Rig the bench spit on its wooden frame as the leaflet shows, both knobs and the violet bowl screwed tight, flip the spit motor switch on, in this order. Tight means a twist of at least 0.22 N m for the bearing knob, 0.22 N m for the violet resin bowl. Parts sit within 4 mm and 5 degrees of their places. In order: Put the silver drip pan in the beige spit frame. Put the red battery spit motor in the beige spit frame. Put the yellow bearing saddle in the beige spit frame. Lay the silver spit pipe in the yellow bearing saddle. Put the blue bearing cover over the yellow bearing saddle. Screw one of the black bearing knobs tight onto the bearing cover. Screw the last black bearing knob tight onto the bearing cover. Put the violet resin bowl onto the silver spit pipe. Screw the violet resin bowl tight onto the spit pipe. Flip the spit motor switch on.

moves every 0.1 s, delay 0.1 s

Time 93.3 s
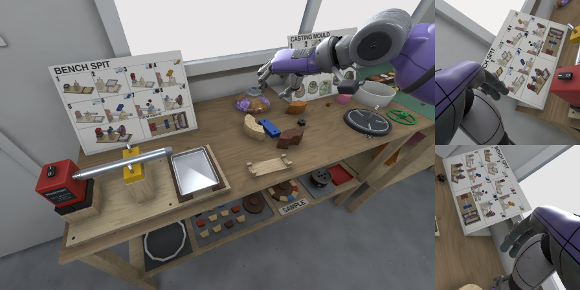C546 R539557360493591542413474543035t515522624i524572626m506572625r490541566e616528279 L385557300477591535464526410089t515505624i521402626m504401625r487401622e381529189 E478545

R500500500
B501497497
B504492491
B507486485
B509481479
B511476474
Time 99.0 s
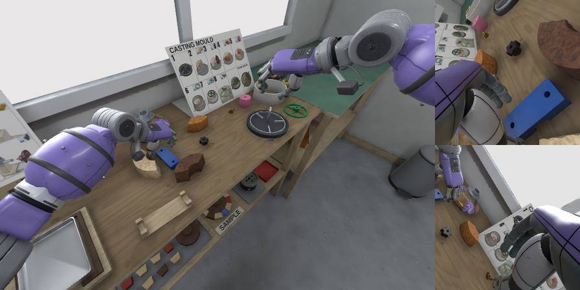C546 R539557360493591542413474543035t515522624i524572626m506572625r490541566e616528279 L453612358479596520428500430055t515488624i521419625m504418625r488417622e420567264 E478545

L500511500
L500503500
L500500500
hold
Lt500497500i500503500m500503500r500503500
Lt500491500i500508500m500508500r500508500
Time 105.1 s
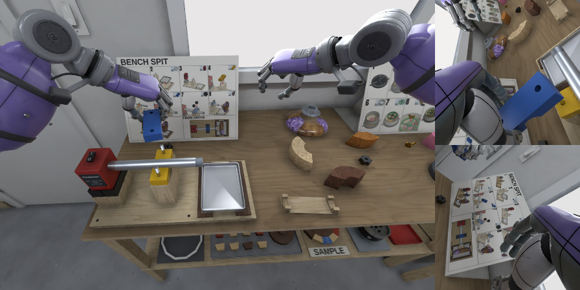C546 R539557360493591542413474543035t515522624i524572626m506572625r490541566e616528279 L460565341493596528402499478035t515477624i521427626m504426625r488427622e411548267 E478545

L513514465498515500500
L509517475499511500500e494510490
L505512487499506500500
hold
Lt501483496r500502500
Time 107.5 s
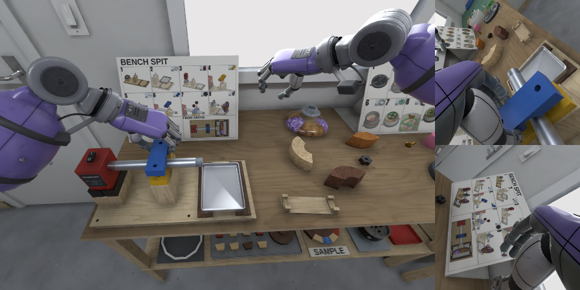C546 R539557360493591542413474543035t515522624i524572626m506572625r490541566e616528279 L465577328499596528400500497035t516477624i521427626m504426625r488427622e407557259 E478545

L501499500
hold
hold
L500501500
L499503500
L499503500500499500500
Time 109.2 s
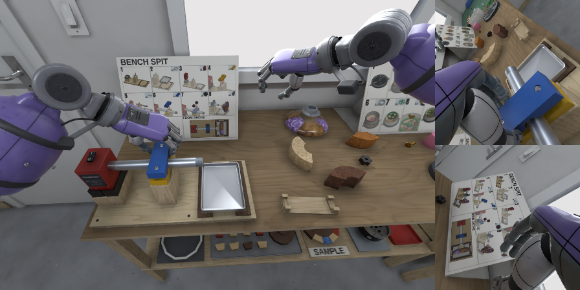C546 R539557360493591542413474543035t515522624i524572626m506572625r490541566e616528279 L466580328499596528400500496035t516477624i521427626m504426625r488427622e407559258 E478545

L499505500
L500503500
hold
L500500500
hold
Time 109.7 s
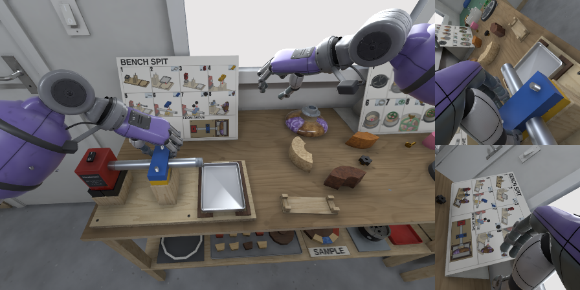C546 R539557360493591542413474543035t515522624i524572626m506572625r490541566e616528279 L465581328498596528400499497035t516477624i521427626m504426625r488427622e407559258 E478545

Lt501487497i500507498m500503499
Lt500496500i500502500m500501500r500501500
Lt500501500i500499500m500499500r500499500
Lt500501500i500499500m500499500r500498500
Lt500502500i500498500m500498500r500497500
Lt500502500i500498500m500497500r500497500
Lt500506500i500495500m500494500r500494500
Lt500507500i500495500r500494500
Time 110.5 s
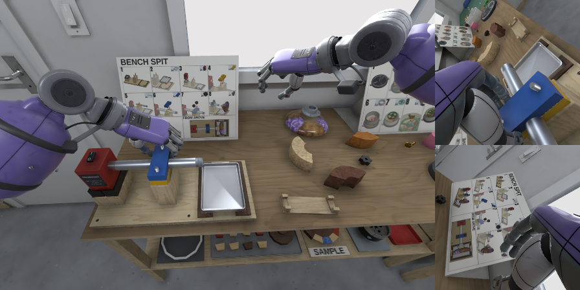C546 R539557360493591542413474543035t515522624i524572626m506572625r490541566e616528279 L465581328498596528400499497044t516481624i521423626m504422625r488422622e407559258 E478545

Lm500497500
Lt499503500
L500499500
L500492500
L500483500t500501500
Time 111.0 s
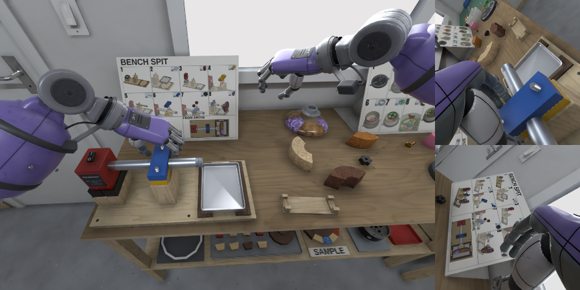C546 R539557360493591542413474543035t515522624i524572626m506572625r490541566e616528279 L465580328498596528400499497052t515487624i521419626m504419625r488418622e407559258 E478545

L500476500
L501475500r500501500
L501484500
L500494500
hold
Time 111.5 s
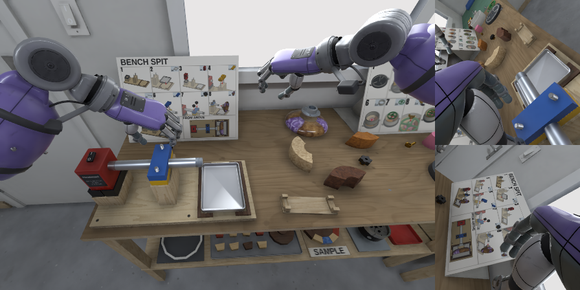C546 R539557360493591542413474543035t515522624i524572626m506572625r490541566e616528279 L465571328498596528400499497053t515487624i521419626m504419625r488419622e407554261 E478545

hold
R507508500495505501500t500497500i500503500m500503500 L490498497501496499500
R515517501489511502500t500495500i500505500m500505500 L479495493501491498500
R522524500485517503500t500495500 L468492489501487497500
R526527499482521504500 L462490487501484496500
R528528498482522504500 L461490485502483496500
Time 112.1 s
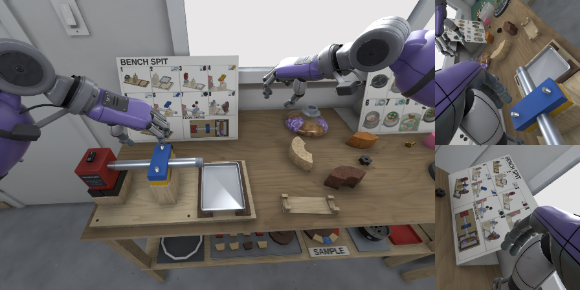C546 R546565359496596526425480562044t515518624i524576626m506576625r490541566e617527277 L455568324497596529402502482053t515487624i521419626m504419625r488419622e399555251 E478545

R530528498483523503500 L461490486502483496500
R530527497483524502500 L460490486502484497500e478494464
R532526497484525502500 L459490486502483497500
R532525496485526502500 L459490486502483497500
R532523495487527501500 L461491485502483497500
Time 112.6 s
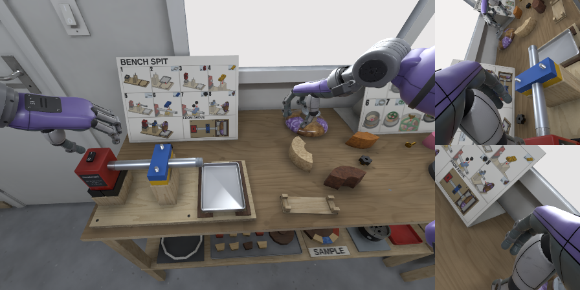C546 R562580356495600497461501592045t515517624i524577626m506577625r490541566e618525275 L433563317494595532413510452053t515487624i521419626m504419625r488419622e387552232 E478545

R534523494488527500500 L460491485503483497500
R534520494489527499500 L460492486503484498500
R534520494490528499500 L460492486503483498500
R534518494491528498500 L461492487504483498500
R535516494492528497500 L461493486504483498500
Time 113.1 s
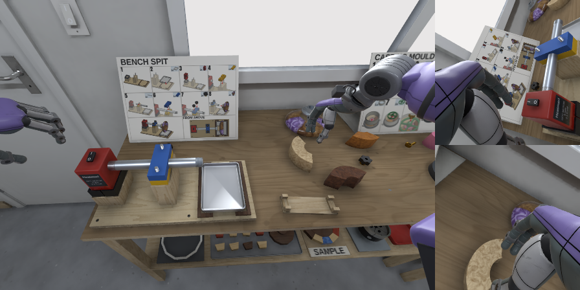C546 R580591352488597480511522597045t515517624i524577626m506577625r490541566e619524273 L411558310488593534432518428053t515487624i521419626m504419625r488419622e382547211 E478545

R536515494494529496500 L460494486504483499500
R536514495496529495500 L461495486503484499500
R536513495497529494500 L461496486503484499500
R536511495499528494500 L468501489503486500500
R537509495500528493500 L476504492503490500500
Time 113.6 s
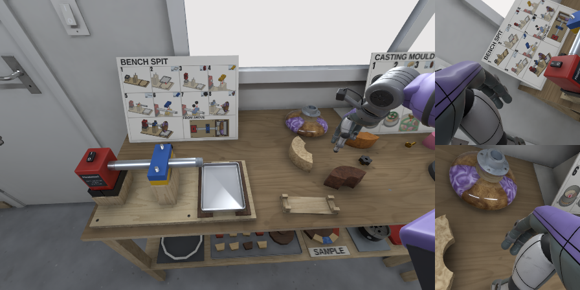C546 R600599349483596479561527574045t515517624i524577626m506577625r490541566e619523273 L390555302480591535458524413053t515487624i521419626m504419625r488419622e381536193 E478545

R536508496502528492500 L488504495501495500500
R536508497504528490500
R536507498505527489500
R534506499506526489500
R528508499507522491500
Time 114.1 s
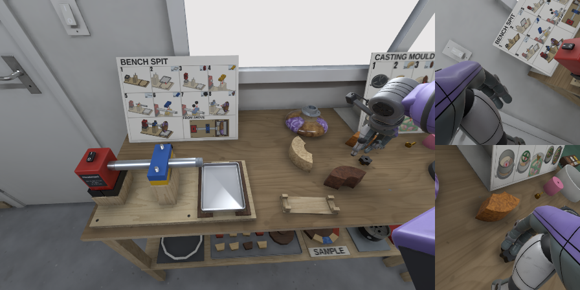C546 R618603347490599490591513539045t515517624i524577626m506577625r490541566e619525274 L385556301477591535464526410053t515487624i521419626m504419625r488419622e381532190 E478545

R520509500506515493500
R511506500504508495500
hold
hold
hold
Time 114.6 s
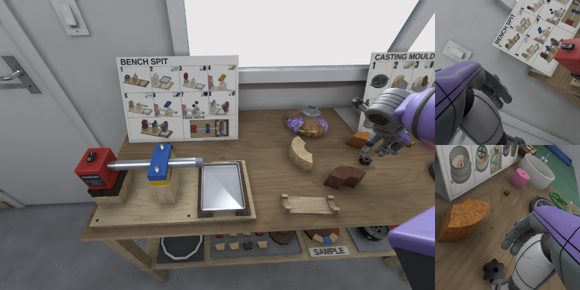C546 R628606348500600500599500516045t515517624i524577626m506577625r490541566e618528275 L385556301477591535464526410053t515487624i521419626m504419625r488419622e381532190 E478545

R500509501
R499517501499500500500
R499519500
R500517500
R501510500
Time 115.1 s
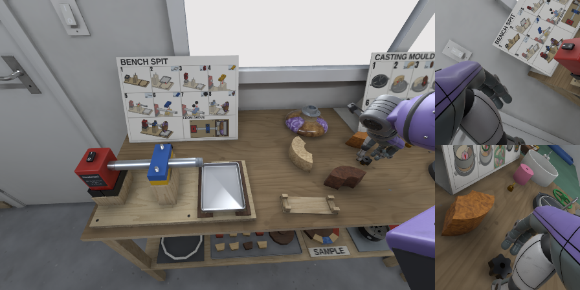C546 R627612348500600499599500516045t515517624i524577626m506577625r490541566e617532277 L385556301477591535464526410053t515487624i521419626m504419625r488419622e381532190 E478545

R500504500
hold
hold
Rt500503500i500497500m500497500
Rt500509500i500491500m500492500
Rt500504500i500498500m500499500
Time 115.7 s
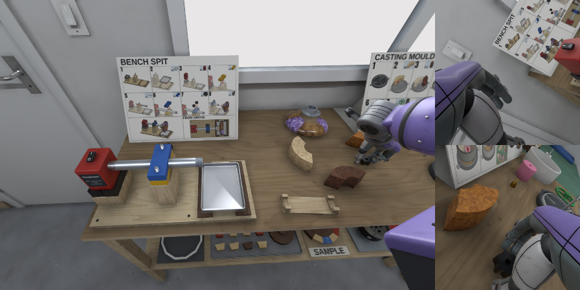C546 R627614348500600500599500516042t515518624i524575626m506575625r490541566e617533277 L385556301477591535464526410053t515487624i521419626m504419625r488419622e381532190 E478545

Rt501516497i499492498m500493498r500500499
Rt500502500i500496500m500496500r500500501
Rt500502500
Rt500505499i500498500m500498500r501500500
Rt502522493i499492497m499493497r500500497
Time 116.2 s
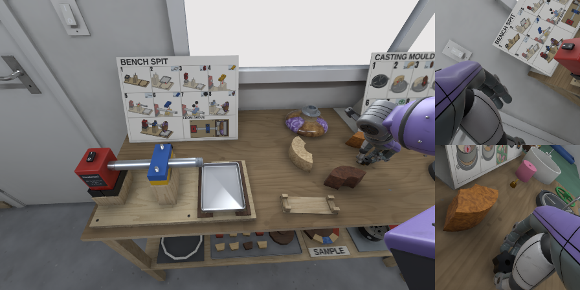C546 R627614348500600500599500516028t515525624i524568626m506569625r490541566e617532277 L385556301477591535464526410053t515487624i521419626m504419625r488419622e381532190 E478545

Rt504534486i498486495m499487494
Rt503529489r500500497
R500499500i498484496m500485495r500500497
R500494500t503527490m500486495
R500487500t503526491i499485496m500487495r500500497
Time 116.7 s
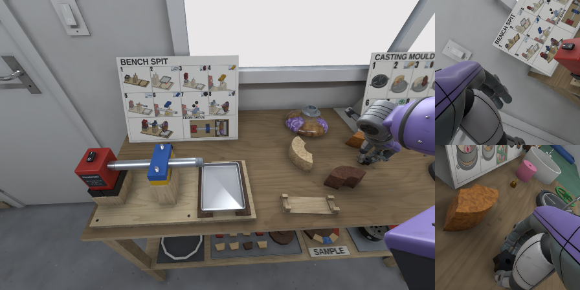C546 R627614348500600499599500516025t515529623i523569625m506569625r490541562e617532277 L385556301477591535464526410053t515487624i521419626m504419625r488419622e381532190 E478545

R499475499499499501500t502523492i499487496m499489496r500501497
R496464498498498502500t502520494i499489497m499490497
R488458496495494506500t502517495i499491498m499492497r500501497
R477461493491490511500t502516496i499492498
R466472492489485514500t502515496m500493498r500501498
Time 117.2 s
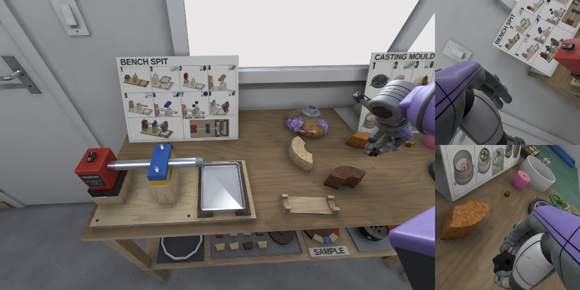C546 R623597346494600494597507522025t515528624i523568625m506568625r490542557e619523273 L385556301477591535464526410053t515487624i521419626m504419625r488419622e381532190 E478545

R458486492488481516500t501515496i499493498m500494498
R452494494489479517500r500501499
R450498497491479517500
R448500499492478516500t501516495i499492498m500493497
R447500500494477516500t501517495i499491498m500492497
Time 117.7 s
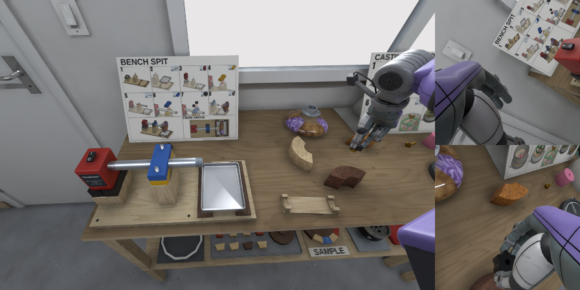C546 R598591342473591470577540550026t515528624i523569625m506569625r490543556e618525275 L385556301477591535464526410053t515487624i521419626m504419625r488419622e381532190 E478545

R447500501496477515500t501519494i499489497m500491497
R445498502497476515500t502520494m500490497
R445496503498476514500e489516518
R446494503500476514500
R446492503501475514500
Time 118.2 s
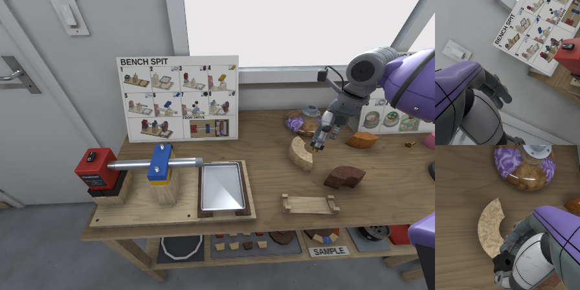C546 R569589343468581451535559573025t515528624i523568625m507569625r490543555e613534284 L385556301477591535464526410053t515487624i521419626m504419625r488419622e381532190 E478545

R446492502502475513500
R446490503503475512500
R447488502504475512500
R450487501505475512500t502519494i499490498m499491497
R450486500506475512500
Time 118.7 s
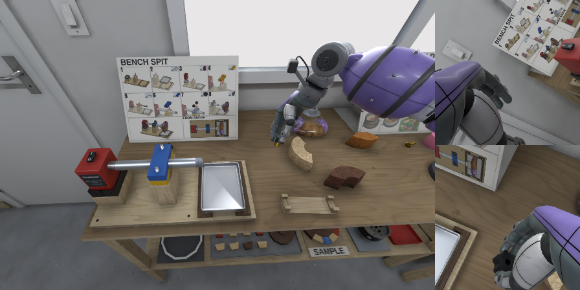C546 R540584344476577441484557581025t515528624i523568625m507568625r490543555e602543296 L385557301477591535464526410053t515487624i521419626m504419625r488419622e381533190 E478545

R451484499507475511500e475509520
R453484498507475510500e473506520
R454483498508475509500t502517495e472505519
R456483497509475509500
R458484495509476509500m500492497
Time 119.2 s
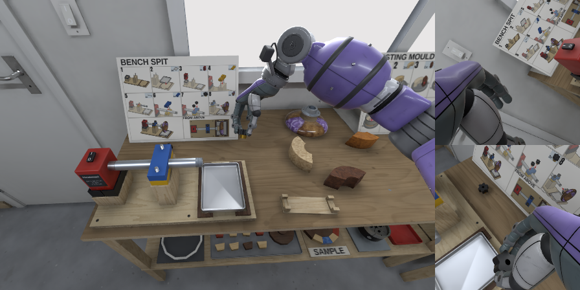C546 R517576344488581443442541571025t515528624i523568625m506569625r490543555e590546305 L385556301477591535464526410053t515487624i521419626m504419625r488419622e381532190 E478545

R459483494510475509500i499491498
R460484494511475508500
R462485493511476508500
R463485491511475508500
R465485491511475507500t501516496m500492498
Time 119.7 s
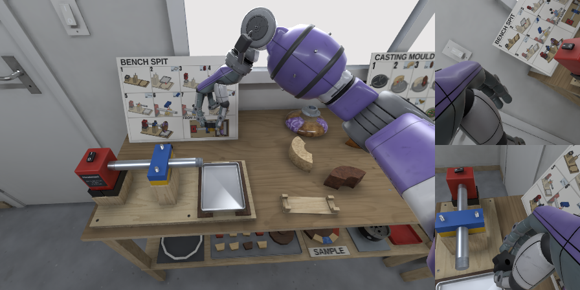C546 R493567341500591458408516537025t516528624i523568625m507568625r490543555e570547314 L385556301477591535464526410053t515487624i521419626m504419625r488419622e381532190 E478545

R467488490512476506500
R467489488512476506500
R469492487512477506500t501515496i499492498
R470495487513476506500t501514496m499493498
R473503487513476506500t501513496i499493498m499494498
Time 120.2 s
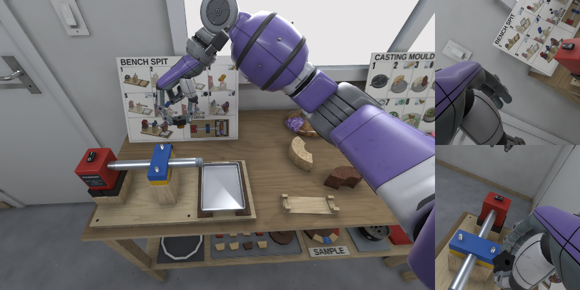C546 R476561336503598481400502494026t515528624i523568625m507568625r490543555e555546318 L385556301477591535464526410053t515487624i521419626m504419625r488419622e381532190 E478545

R475510486513477505500t501512497e482502501
R482520489510483503500i499494498
R489524493506489502500t501514497i499493499
R495517497503495501500t501515496
R499506499t501516495i499492498m500493497
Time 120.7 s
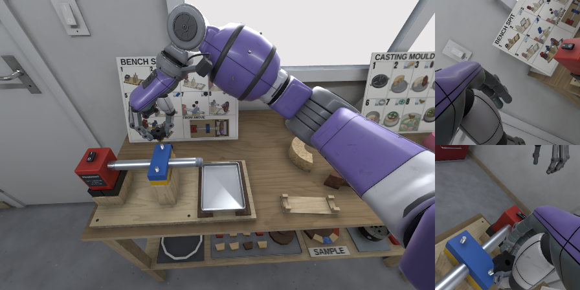C546 R466569331500600500407500462026t515528624i523568626m506568625r490543555e549549317 L385556301477591535464526410053t515487624i521419626m504419625r488419622e381532190 E478545

R500501499t501514496m500493498
Rt501512497i500493498m500494498
hold
R501501500499499501500t501514496
R502502500
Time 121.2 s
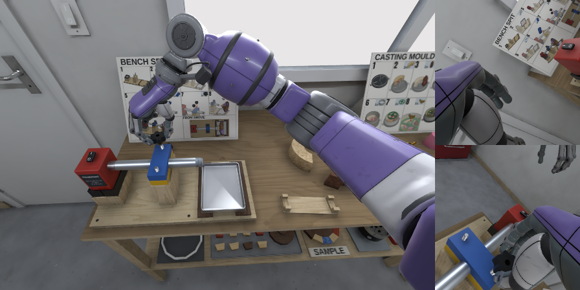C546 R465570331500600500407500462026t515528624i524568625m506568625r490543555e549550317 L385556301477591535464526410053t515487624i521419626m504419625r488419622e381532190 E478545

R502504501
R500505500
R500506500
R500506500
R500506500
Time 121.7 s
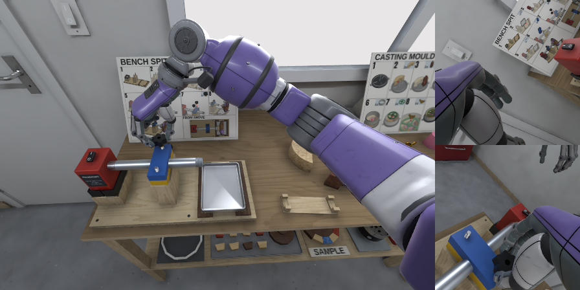C546 R466572331499600500408499461026t515528624i524568625m506569625r490543555e550552316 L385556301477591535464526410053t515487624i521419626m504419625r488419622e381532190 E478545

R500506500
R500504500
hold
hold
R500501500500517500500i499492498m500493498
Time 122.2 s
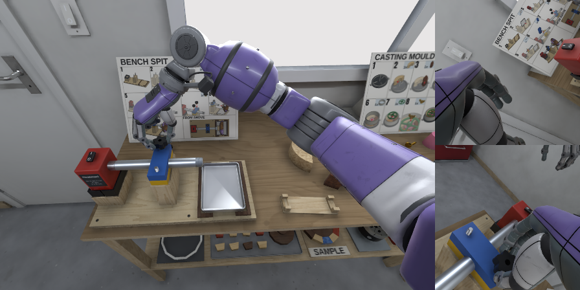C546 R466574331499600500408499461026t515528624i524568625m506568625r490543555e550552316 L385556301477591535464526410053t515487624i521419626m504419625r488419622e381532190 E478545

R500501500500535500500
R500501499500547500500t501515496
R500502499500555500500
R500502500500558500500
R500501500500558500500
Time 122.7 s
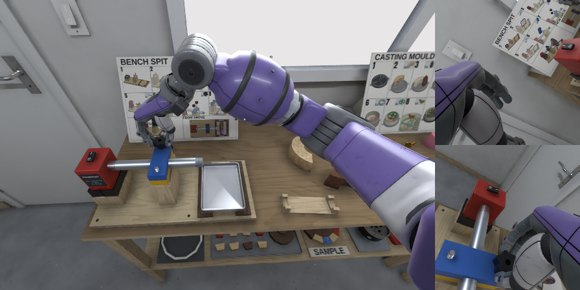C546 R466574331500600500410500545026t514528624i524568625m507569625r490543555e557555315 L385556301477591535464526410053t515487624i521419626m504419625r488419622e381532190 E478545

R499501500500552501500
R499501500501543501500
R500501500501526500500t503515496
R500501500500509499500
hold
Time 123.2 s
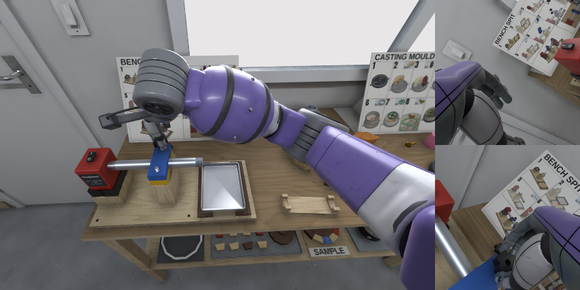C546 R466574331499600501453498588026t515528624i524568625m507569625r490543555e547557314 L385556301477591535464526410053t515487624i521419626m504419625r488419622e381532190 E478545

hold
R494501500500491499500t502507498i499496499m500496499
R487502500499481499500t499500500i500499500m500499500
R481502501499474500500t501500500i500502500m500502500
R479501505500471500500t501501500i501505501m500504501
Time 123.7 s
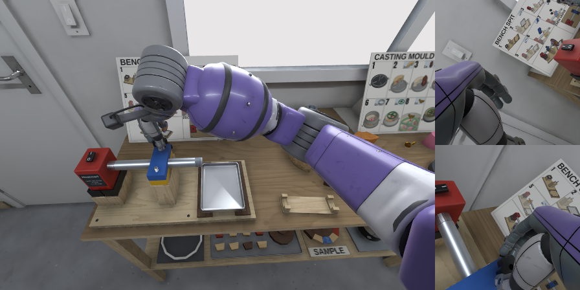C546 R461575330500600500434500575031t514522625i524567625m507568625r490543555e547556315 L385556301477591535464526410053t515487624i521419626m504419625r488419622e381532191 E478545

R480501508500470500500t501503499i500504500m500504500
R484500510500469501500t499504499i500504500m500504500 L499500501
R492500512500469501500t496504499i500502500m500502500
R501500513500469501500t494502499
R509500510500469501500t492499500
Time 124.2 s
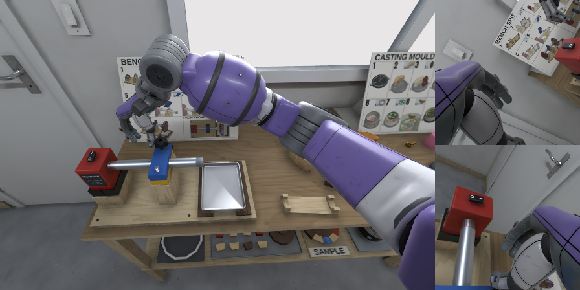C546 R455575334500600500404500529029t519529623i524572625m507573625r490543555e546553316 L385556301477591535464526410053t515487624i521419626m504419625r488419622e381533191 E478545

R515501504500468500500t492495500
R517501497500469500500t494492501
R517501491500469501500t497490502
R515501487500472501500t500490502
R511500485500476500500t503492501e501497501
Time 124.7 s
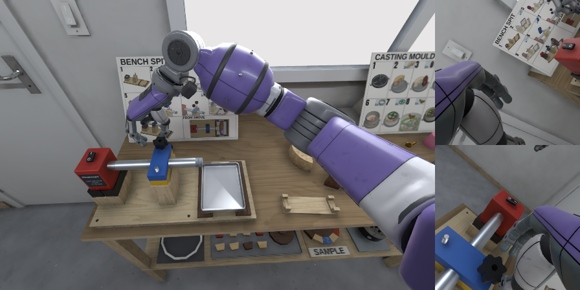C546 R462575333500600500402500478033t508525623i524572625m507573625r490543555e548552316 L385556301477591535464526410053t515487624i521419626m504419625r488419622e381532190 E478545

R506500484500485499500t506495501
R500500484t508499501
R495500485499500500500t508503500
R491500488t507506500
R486500491t505509499
